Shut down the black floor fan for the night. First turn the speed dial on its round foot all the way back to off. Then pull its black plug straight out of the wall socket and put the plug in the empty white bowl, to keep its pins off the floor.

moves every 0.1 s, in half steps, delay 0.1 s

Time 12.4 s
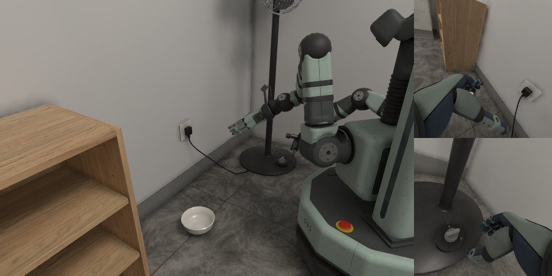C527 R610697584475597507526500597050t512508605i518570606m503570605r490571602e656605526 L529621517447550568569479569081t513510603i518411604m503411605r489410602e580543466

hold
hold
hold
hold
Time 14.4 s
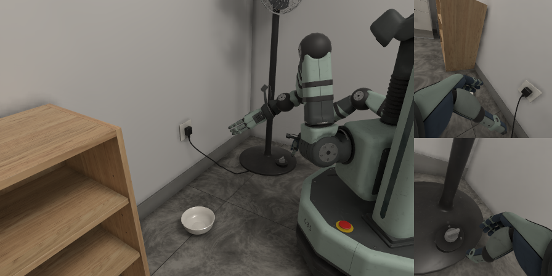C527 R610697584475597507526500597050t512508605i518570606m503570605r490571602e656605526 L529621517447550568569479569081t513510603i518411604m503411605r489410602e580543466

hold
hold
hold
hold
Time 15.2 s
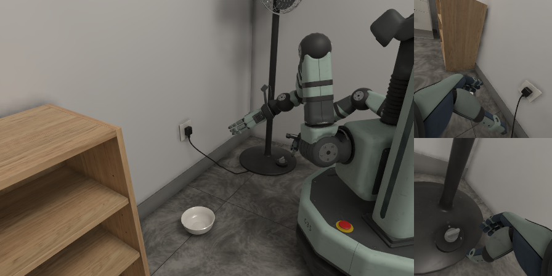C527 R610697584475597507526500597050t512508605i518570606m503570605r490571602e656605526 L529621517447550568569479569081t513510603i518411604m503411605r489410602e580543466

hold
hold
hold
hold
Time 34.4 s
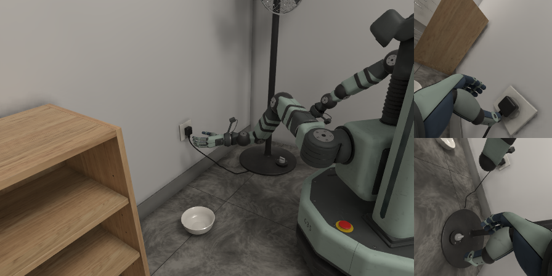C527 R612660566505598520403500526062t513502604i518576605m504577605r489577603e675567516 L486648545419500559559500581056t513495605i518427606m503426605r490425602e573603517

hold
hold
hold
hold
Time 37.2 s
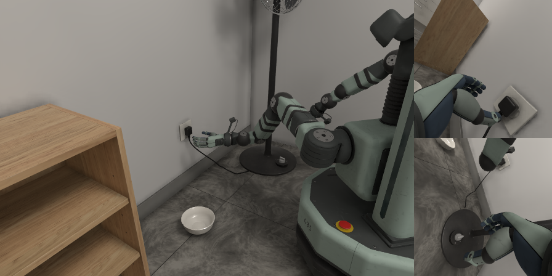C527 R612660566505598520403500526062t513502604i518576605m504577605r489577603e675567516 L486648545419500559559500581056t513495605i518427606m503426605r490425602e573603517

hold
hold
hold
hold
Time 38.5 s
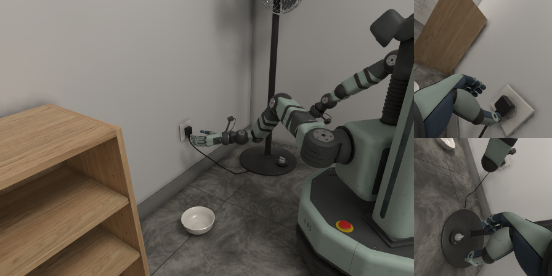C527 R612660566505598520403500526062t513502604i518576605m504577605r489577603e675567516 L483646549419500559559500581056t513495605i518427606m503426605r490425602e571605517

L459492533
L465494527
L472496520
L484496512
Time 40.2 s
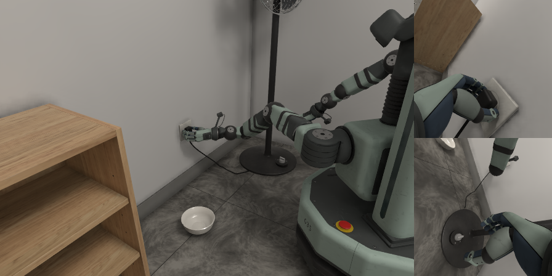C527 R612660566505598520403500526062t513502604i518576605m504577605r489577602e675567516 L473645557419500559559500581037t513486605i518436606m504438605r490437602e566612516

Lt500496500i500506500m500505500r500505500
Lt499500500i500506500m499500500r500505500
Li500504500m500499500r500500499
Lt501484497i500508498m500505498r500502499
Lt503469490i500516495m501510497r500504499
L503496501t505459483i499523492m500513496r500505499
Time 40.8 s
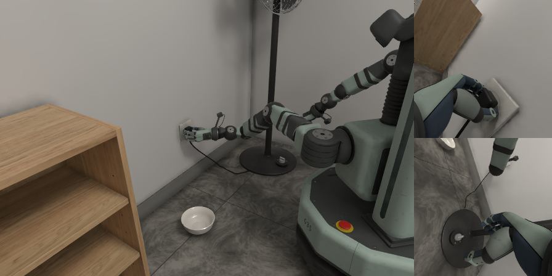C527 R612660566505598520403500526062t513502604i518576605m504577605r489577603e675567516 L473645557419500559559500581032t513484605i518440606m503440605r490440602e565612516

L505496497i499522492r500506499
L508496495i499524491m500514495
L515496490
L521496484r501507498
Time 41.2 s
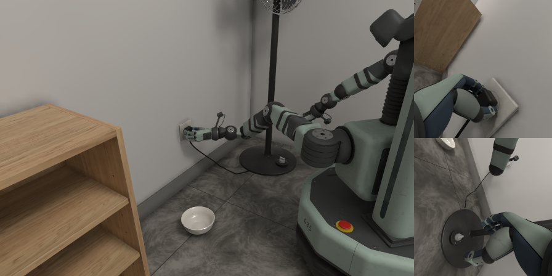C527 R612660566505598520403500526062t513502604i518576605m504577605r489577603e675567516 L473645557419500559559500581030t513483605i517441605m503440605r489440602e566611516

L526496481
L531496478
L533496477
L528498480
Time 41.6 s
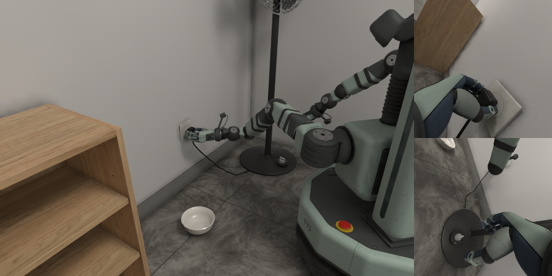C527 R612660566505598520403500526062t513502604i518576605m504577605r489577603e676567516 L478645554419500559559500581030t514483605i517441605m503441605r489442602e569606517

L521498484t502460482r500504499
L514498489
hold
hold
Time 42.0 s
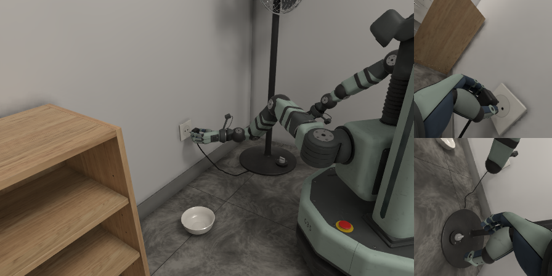C527 R612660566505598520403500526062t513502604i518576605m504577605r489577602e675567516 L482645551419500559559500581029t515483605i517441605m503441605r489442602e570604517

hold
L511498491503496493500
L523498481506492487500
L534498471510488475500t501461482r501505499
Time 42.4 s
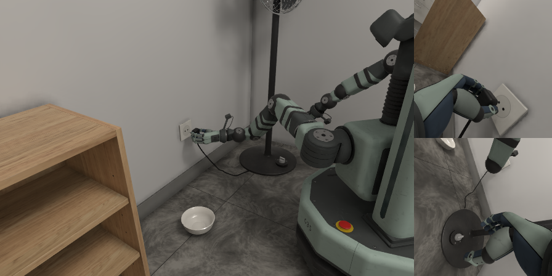C527 R612660566505598520403500526062t513502604i518576605m504577605r489577603e675567516 L483646549418502557557497582029t515483605i517441605m503441605r489442602e571601516

L538504462511482462500
L535510454514478455500
L530518450515478453500e477428467
L517526449515478453500
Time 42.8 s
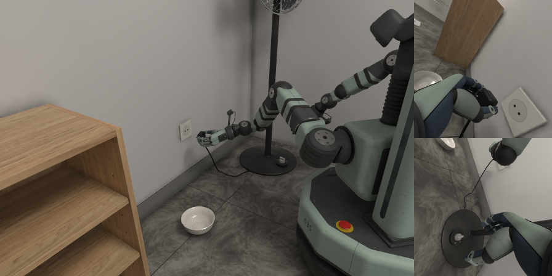C527 R612660566505598520403500526062t513502604i518576605m504577605r489577603e675567516 L490648541414520547542476587030t514483604i517441605m503441605r489441602e568585511

L507530451515478453500
L496536453515478453500
L490536454515478453500
L487538454515478453500
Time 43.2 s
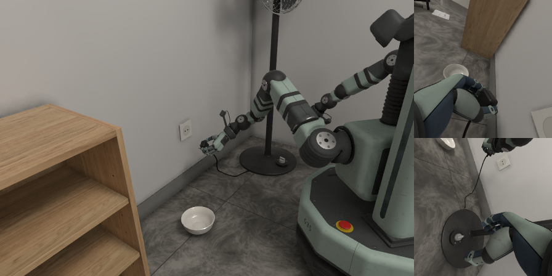C527 R612660566505598520403500526062t513502604i518576605m504577605r489577603e675567516 L491657530419545538516455588030t514483604i517441605m503441605r490441602e555576501

L487538454517478452500
L487538454517478452500t501461483
L487538454515478453500
L486538452515478453500
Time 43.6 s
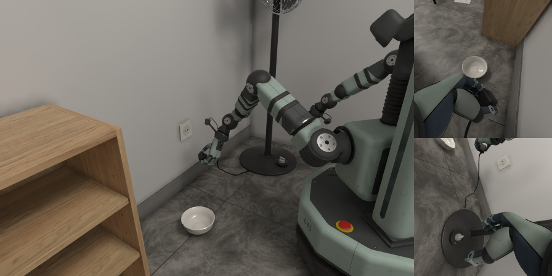C527 R612660566505598520403500526062t513502604i518576605m504577605r489577602e675567516 L489667520433567532484445582030t513483604i517441605m503441605r490441602e540574488

L485536450515478453500
L485536450515478453500
L487536449515478453500
L487536446518478453500
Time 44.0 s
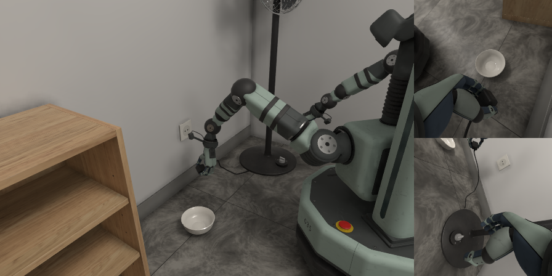C527 R612660566505598520403500526062t513502604i518576605m504577605r489577602e675567516 L487676510455584531453448571030t513483604i517441605m503441605r490441602e526580474

L486536445516478454500
L488534444515478453500
L490534443515478453500
L490534443516478454500
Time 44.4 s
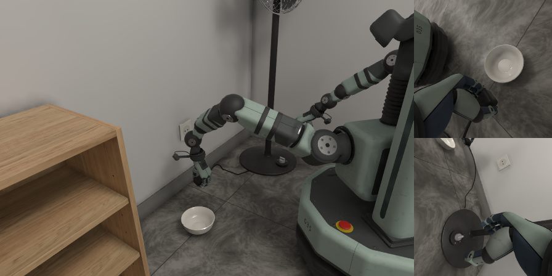C527 R612660566505598520403500526062t513502604i518576605m504577605r489577602e675567516 L485684498480591535426462556030t513483604i517441605m503441605r490441602e517590463

L491534442515478453500
L493532440517478452500
L495532439516478454500
L497530436513482461500
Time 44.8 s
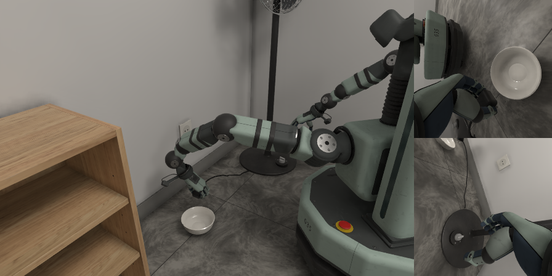C527 R612660566505598520403500526062t513502604i518576605m504577605r489577602e675567516 L484692487505589545409486539030t512483604i517441605m503441605r490440602e513606457

L499526434509488473500
L500520443505492485500
L498512456
L497504469t511461484i500522493m501515494
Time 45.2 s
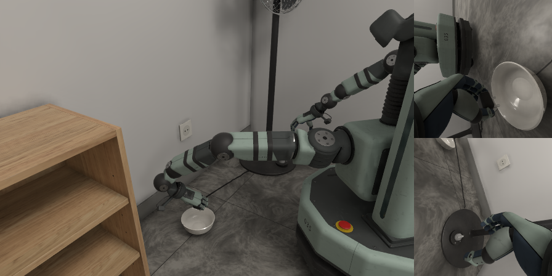C527 R612660566505598520403500526062t513502604i518576605m504577605r489577602e676567516 L485697477517585550405500532029t504483604i517442605m503439606r490437603e512614451

L496500479t513461483i500522492r500508498
L497498483
L495496484
hold
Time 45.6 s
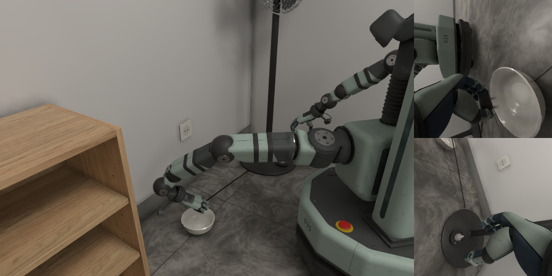C527 R612660566505598520403500526062t513502604i518576605m504577605r489577602e675567516 L485698475517584551405500532029t502482603i517442605m503439606r489436603e512614451

hold
hold
R503498501
hold
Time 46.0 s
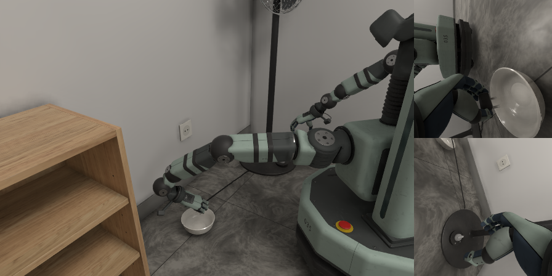C527 R612660566505598520403500525062t513502604i518576605m504577605r489577603e675567516 L485698475517584551405500532029t502482603i517442605m503439606r489436603e512614450

hold
hold
hold
hold
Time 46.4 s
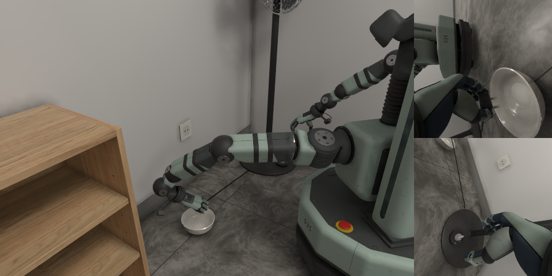C527 R612660566505598520403500526062t513502604i518576605m504577605r489577602e675567516 L485698475517584551405500532029t502482603i517442605m503439606r489437603e512614450

hold
hold
hold
hold
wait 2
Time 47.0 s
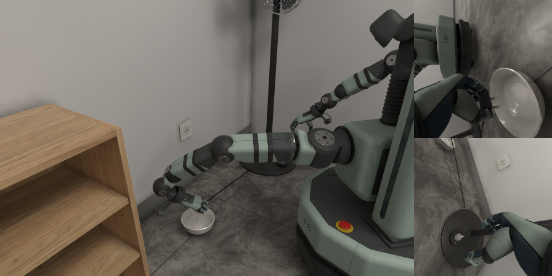C527 R612660566505598520403500526062t513502604i518576605m504577605r489577602e675567516 L485698475517584551405500532029t502482603i517442605m503439606r488438602e512615450

hold
hold
hold
hold
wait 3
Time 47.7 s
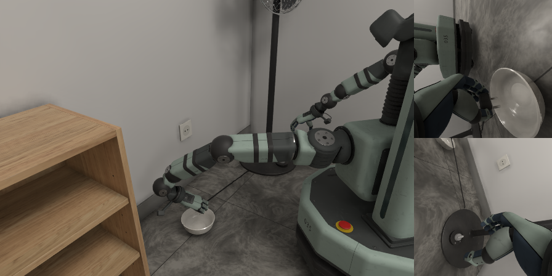C527 R612660566505598520403500526062t513502604i518576605m504577605r489577602e675567516 L485698474517584551405500532029t502482603i517442605m503439606r489439602e512615450

hold
hold
hold
hold
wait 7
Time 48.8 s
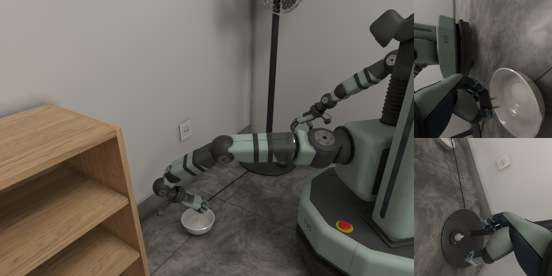C527 R612660566505598520403500526062t513502604i518576605m504577605r489577603e675567516 L485698474517584551405500532029t502482603i517442605m503439606r489439602e512615450

hold
hold
hold
hold
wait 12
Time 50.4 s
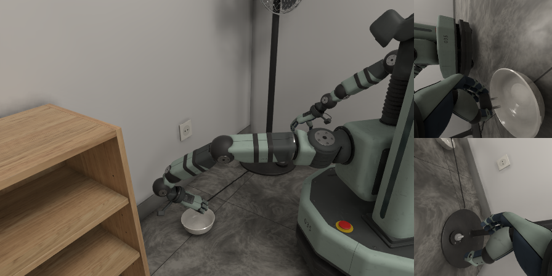C527 R612660566505598520403500526062t513502604i518576605m504577605r489577603e675567516 L485698474517584551405500532029t502482603i517442605m503439606r489440602e512615450

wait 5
L507506507
L517514523
L520516528
L518512529
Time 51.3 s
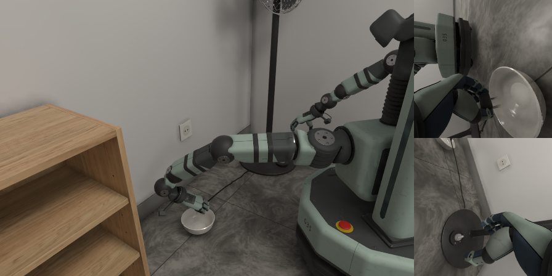C527 R612660566505598520403500525062t513502604i518576605m504577605r489577602e675567516 L486700477517585550405500531029t505483604i518442605m503439606r489442602e512615451

L514506522t509461483m500514495r501504499
hold
Lt506461483i499523491
hold
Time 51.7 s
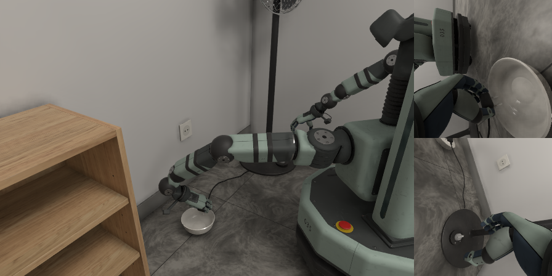C527 R612660566505598520403500526062t513502604i518576605m504577605r489577602e676567516 L488702480517585550405500531030t507483604i518442605m503440606r489442602e512615451

hold
L501502497504500500500
L500508496506500498500
L500516496508500497500t507462483m501514495
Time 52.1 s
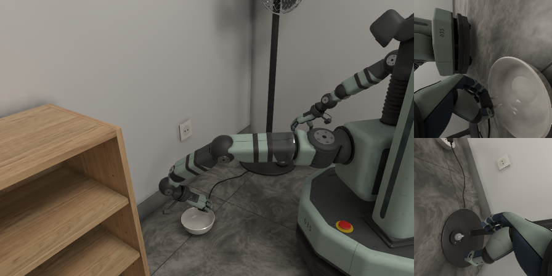C527 R612660566505598520403500526062t513502604i518576605m504577605r489577603e675567516 L488703480517584552405500532029t505482604i516442605m503439606r489442602e512616451

L500516496510500496500
L500518496510500496500
L497516495510500496500t507461484
L498518494510500496500
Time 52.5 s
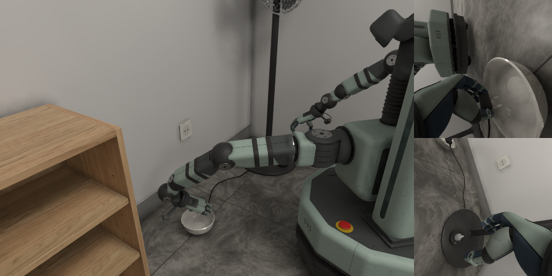C527 R612660566505598520403500526062t513502604i518576605m504577605r489577602e675567516 L488706480519580556405500532029t503483603i516442605m504440606r489441602e512623449

L498518494511498498500
L498520494511498498500
L498520494510500496500
L500522493508500497500
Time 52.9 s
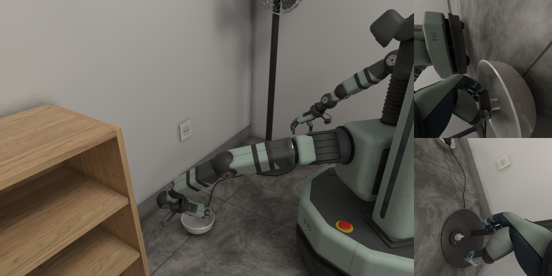C527 R612660566505598520403500526062t513502604i518576605m504577605r489577602e675567516 L487710479521575563405500532028t497482602i516444605m504439606r489439602e514632449

L499520491506498498500t515463486i501520493r501507499
L498516489503498498500
Lt518463486
L502504499
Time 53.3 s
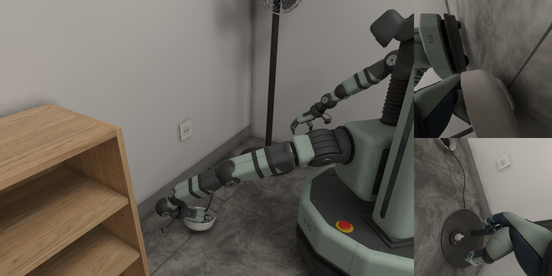C527 R612660566505598520403500526062t513502604i518576605m504577605r489577602e675567516 L487713478522571567405500531027t497482602i518444605m504439606r490438602e516640451

hold
hold
Lt516462485r500506499
hold
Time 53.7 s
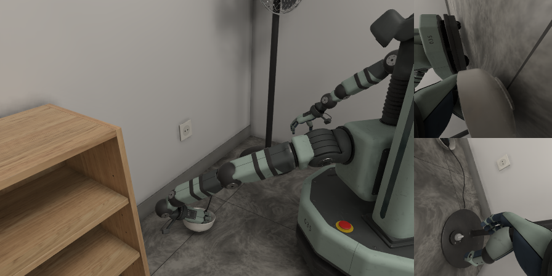C527 R612660566505598520403500526062t513502604i518576605m504577605r489577602e675567516 L486713478522571567405500531028t500482603i518444605m504439606r490439602e517640451

hold
hold
hold
hold
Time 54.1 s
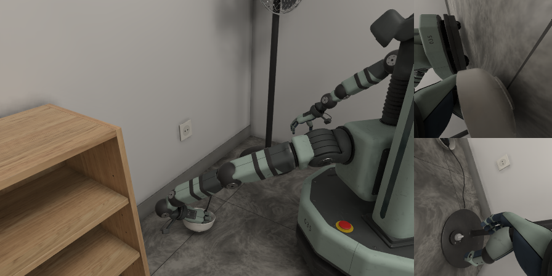C527 R612660566505598520403500526062t513502604i518576605m504577605r489577602e675567516 L486713478522571567405500531028t501482603i518444605m504439606r489439602e517640451

hold
hold
L500498500500500500500
hold
hold
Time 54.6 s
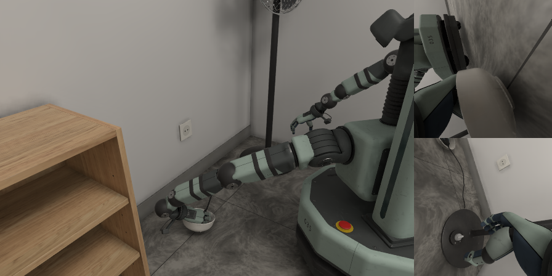C527 R612660566505598520403500526062t513502604i518576605m504577605r489577602e675567516 L486713478522571567405500531029t503483603i519443606m504440606r489440602e517641451

hold
L500498500500500500500
hold
hold
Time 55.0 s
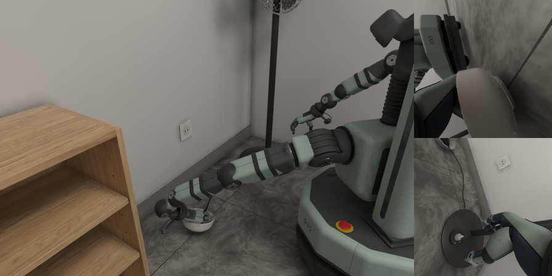C527 R612660566505598520403500526062t513502604i518576605m504577605r489577603e675567516 L486713478522571567405500531029t503483603i519443606m504440606r489440602e517642451

L503498501
Lt510465487i498518493m500512496r500504499
Lt504484497i499508498m500505499r500502500
Lt499500500i501500500m500499500r500499500
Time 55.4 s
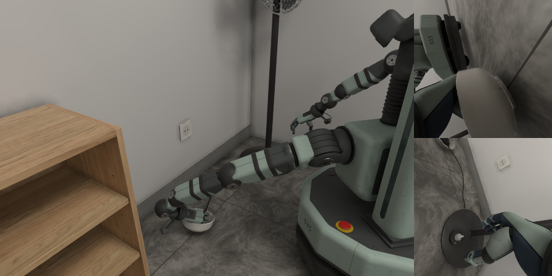C527 R612660566505598520403500526062t513502604i518576605m504577605r489577602e675567516 L486713478522571567405500531030t504483604i518442606m504439606r489440602e517641451

Lt500501500i501500500
Li500499500m500499500r500498500
Lt501500500r500498500
Lt501502500i500498500m500498500r500496500
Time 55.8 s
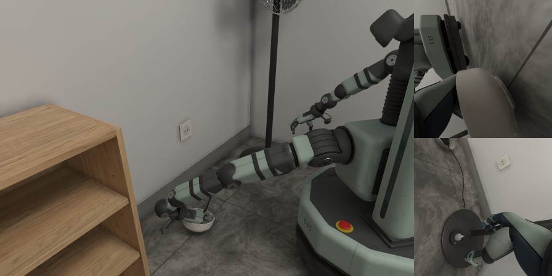C527 R612660566505598520403500526062t513502604i518576605m504577605r489577603e675567516 L486713478522571567405500531034t503485604i519441606m504438606r489439602e517641451

Lt503505499i500494499m500494499r500492500
Lt507507500i500492499m500492499r500490500
Lt507506501i499491500m499492499r500490500
Lt506503501m499496500r501495500
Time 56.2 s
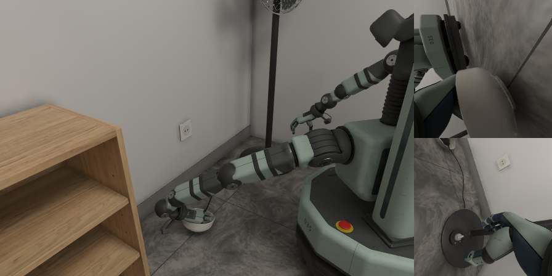C527 R612660566505598520403500526062t513502604i518576605m504577605r489577602e675567516 L486713478522571567405500531048t509492604i519433605m504430605r489429602e517641451

Lt503500501m499500500r501499500
Lm500501500r500502500
L502496499t501498500r500503500
L503492498498500501500
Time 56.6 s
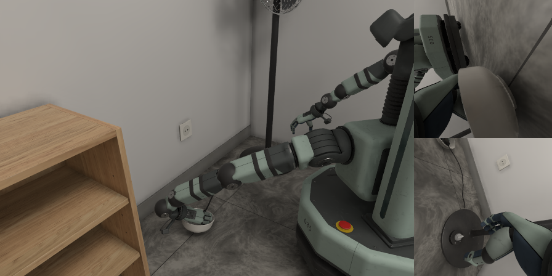C527 R612660566505598520403500526062t513502604i518576605m504577605r489577603e675567516 L486713478522571567405500531050t512492604i518430606m503430605r489429602e517641451

L501482494t501499500
L498470489
L495454484
L493440478499502503500
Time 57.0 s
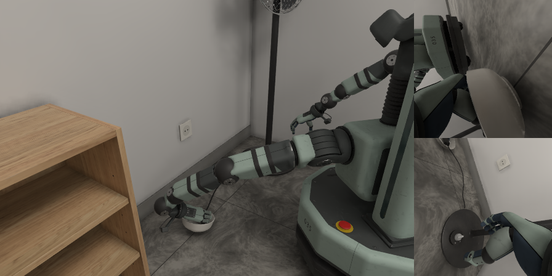C527 R612660566505598520403500526062t513502604i518576605m504577605r489577602e675567516 L486707476522572566405500531049t512491604i518430606m503430605r490430602e513631447

L498440471
L508450464500500500500
L515454460
L525458453
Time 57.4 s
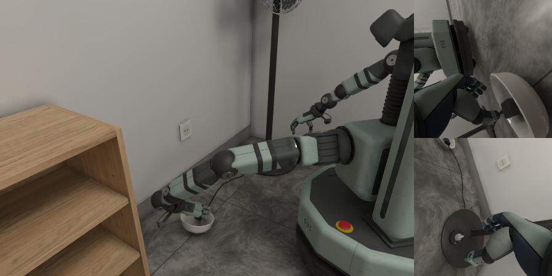C527 R612660566505598520403500526062t513502604i518576605m504577605r489577603e675567516 L487697469521572566405500531049t512491604i518430606m503430605r490430602e512620435

L537464443
L548466434
L556464427e513412464
L556470427e515418472
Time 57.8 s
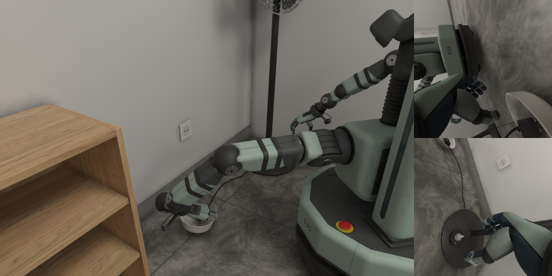C527 R612660566505598520403500526062t513502604i518576605m504577605r489577602e675567516 L495690456521572566405499531049t512491604i518430606m503430605r490430602e514606427

L544480442e513444480
L531486459e509470487
L517494478e504488495
Le501496497
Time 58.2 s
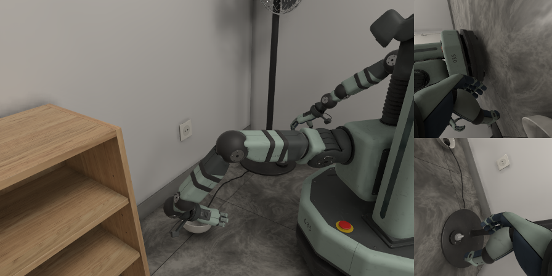C527 R612660566505598520403500526062t513502604i518576605m504577605r489577603e675567516 L502688447521572566405499531049t512491604i518430606m503430605r490430602e516598424

hold
hold
L500504512498498501500t500498500i500501500m500501500r500502500
L501510523496498505500t500495500i500504500m500505500r500505500
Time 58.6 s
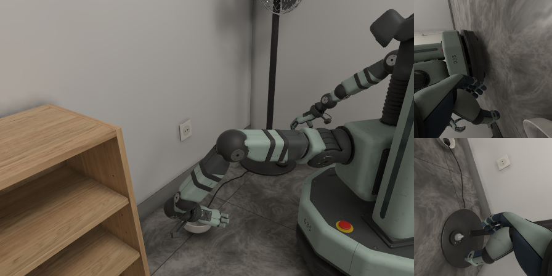C527 R612660566505598520403500526062t513502604i518576605m504577605r489577603e675567516 L502688448521572566405499531049t512491604i518430606m503430605r490430602e516597424

L498520542492498510500
L498528556490496514500t500495500i500505500m500505500r500505500e494492532
L497534566489494516500t500496500i500505500m500505500r500505500e494494532
L495534567487494517500t500496500i500505500m500504500e494498532
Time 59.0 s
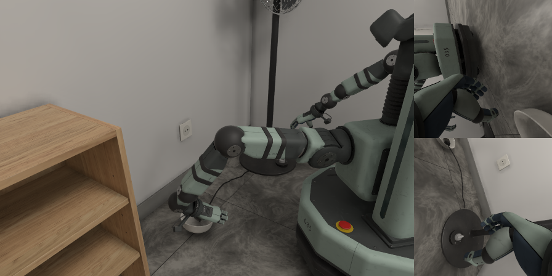C527 R612660566505598520403500526062t513502604i518576605m504577605r489577603e675567516 L501694458512578561405493529037t512485604i518436606m503436605r490436602e515596430

L497540563486494519500t500496499i500503499m500502499
L499546558487494517500t501485497i500509498m500505499
L498550542488496515500t500499500i500501500m500501500
L500548526490496514500t500495500i500504500m500502500
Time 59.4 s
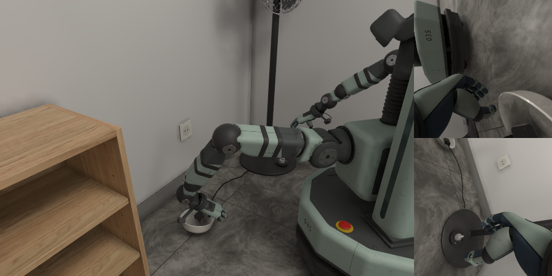C527 R612660566505598520403500526062t513502604i518576605m504577605r489577603e675567516 L500704470501584554405484527022t513476603i518443605m503440605r490438602e513600436

L500538514493496511500t500507502i500496501m500499501
L500526507495496508500
L500518504496498505500m500499500
L499510503t500502500i500499500
